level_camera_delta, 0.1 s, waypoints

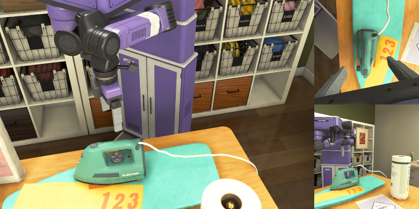R -148 650 730, 0 100 0, 46 0 -89, 100. Camera 958, 0 63 77, 100 0 0

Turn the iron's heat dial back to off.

R498495501501501500500
